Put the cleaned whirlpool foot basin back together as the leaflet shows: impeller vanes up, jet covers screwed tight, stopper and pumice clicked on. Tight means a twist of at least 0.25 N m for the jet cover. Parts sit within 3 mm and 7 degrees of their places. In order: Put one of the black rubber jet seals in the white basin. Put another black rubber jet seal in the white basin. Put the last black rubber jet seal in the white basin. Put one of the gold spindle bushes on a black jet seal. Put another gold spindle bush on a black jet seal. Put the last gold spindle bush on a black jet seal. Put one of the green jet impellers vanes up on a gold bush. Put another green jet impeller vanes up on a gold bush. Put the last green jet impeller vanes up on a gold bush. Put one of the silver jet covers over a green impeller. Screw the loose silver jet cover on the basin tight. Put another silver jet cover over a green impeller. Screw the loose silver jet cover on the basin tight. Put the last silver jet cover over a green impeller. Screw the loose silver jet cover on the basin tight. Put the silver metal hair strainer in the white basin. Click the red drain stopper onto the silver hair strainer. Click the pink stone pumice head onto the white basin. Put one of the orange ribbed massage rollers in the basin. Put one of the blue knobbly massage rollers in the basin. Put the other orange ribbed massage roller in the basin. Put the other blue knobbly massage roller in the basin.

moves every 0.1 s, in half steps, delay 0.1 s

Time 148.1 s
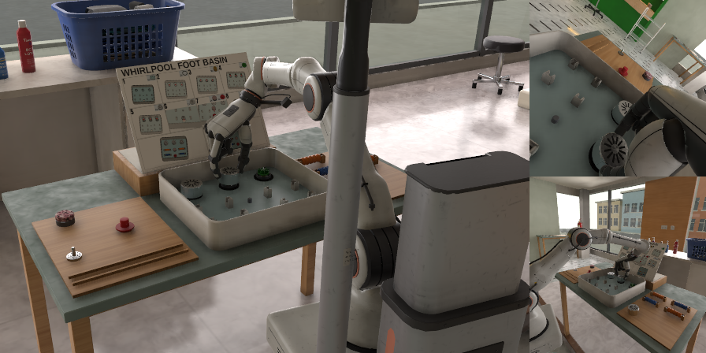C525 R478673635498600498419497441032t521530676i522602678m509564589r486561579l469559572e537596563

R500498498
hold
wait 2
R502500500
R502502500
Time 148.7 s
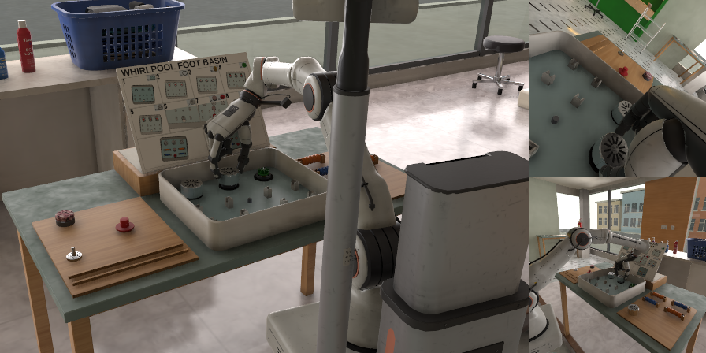C525 R478673635498600498419497441032t521530676i522602678m509564589r486561579l469559572e537596563

R502504500
R502504500
R502504498
R502504498t502518497
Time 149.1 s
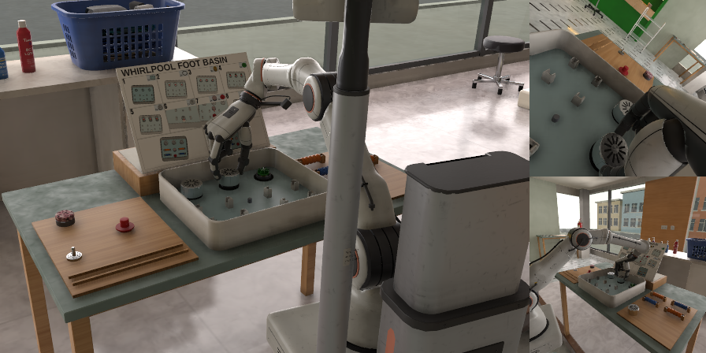C525 R478674635498600498419497441032t521530676i522602678m509564589r486561579l469559572e537597563

R500502498500506500500
R502500498500534500500
R502500498500564502500
R502500498502582502500
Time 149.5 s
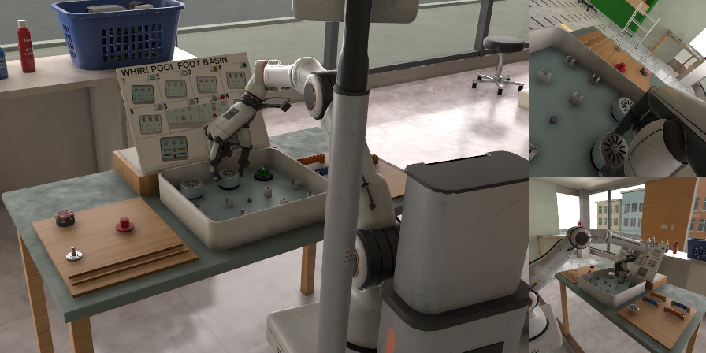C525 R478675635498600498410497456032t521530676i522602678m509564589r486561579l469559572e540590557

R502500498502588502500
R502500498502586502500
R502500498504578502500
R502500498504572502500
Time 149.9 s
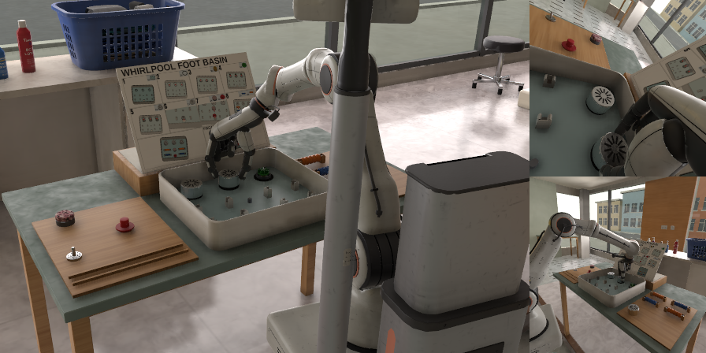C525 R478675635497600498401498512032t521530676i522602678m509564589r486561579l469559572e544580544

R502498498504566502500
R502500498504552500500
R502500498504540500500
R502500498504538500500
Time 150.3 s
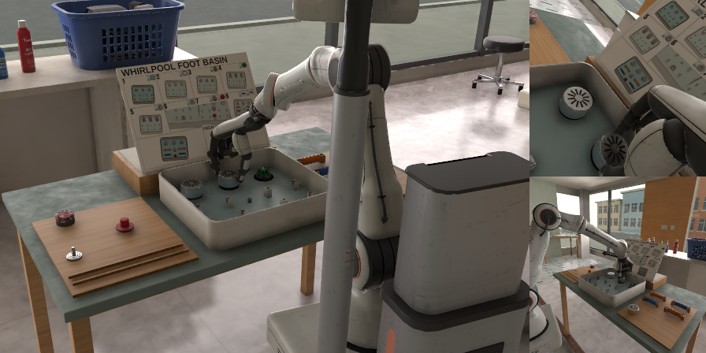C525 R478675635497600500420497560032t521530676i522602678m509564589r486561579l469559572e546574529

R502500498504538500500
R502500498502536498500
R500500498502534498500
R500500498502534500500
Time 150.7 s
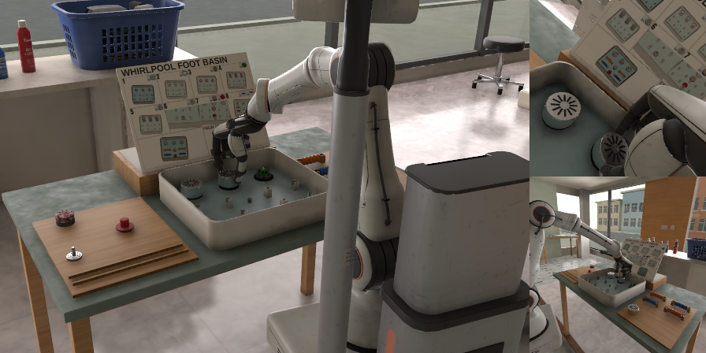C525 R478675635498600501440498580032t521530676i522602678m509564589r486561579l469559572e546572524

R502500498502532500500
R502500498502532500500
R500500498502532498500
R500500498502532498500
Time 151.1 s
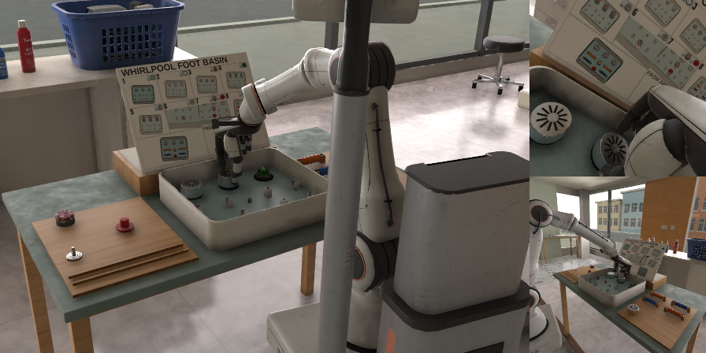C525 R478675634498600502462497593031t521531676i522603678m509564589r486561579l469559572e545572522

R502500498500538498500
R502500498500546498500
R500500500502550498500
R502498500502552498500
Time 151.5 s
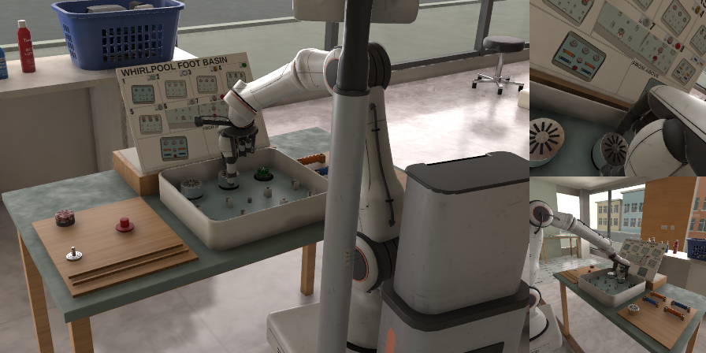C525 R478675634498600502488497599031t521531676i522603678m509564589r486561579l469559572e543572522

R502500500500562498500t504517497
R500500500500578498500
R500500500500586498500
R500500500500588496500
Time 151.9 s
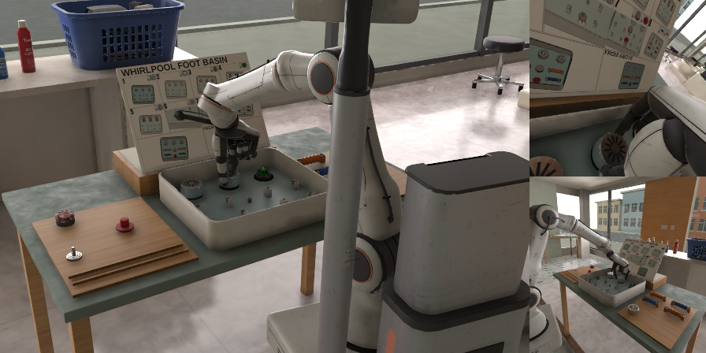C525 R478675634499600503536497593032t522530677i522603678m509564589r486561579l469559572e535575527

R500500500500588496500
R500500500498586496500
R500500500498584498500
R500500500498578498500
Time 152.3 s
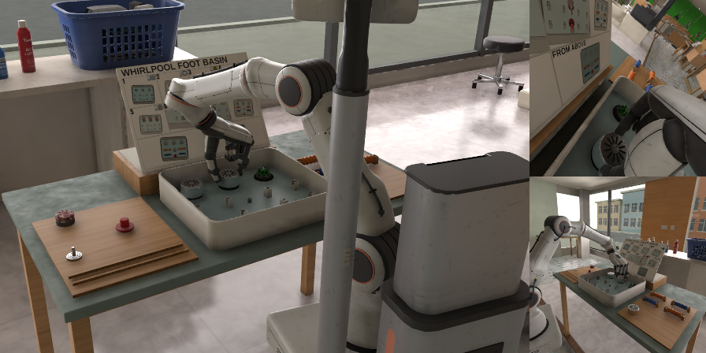C525 R478675634502600503590497544032t522530677i522602678m509564589r486561579l469559572e517590543

R502500500496568498500
R504500500496564500500
R502500500498554500500
R502500500498528500500
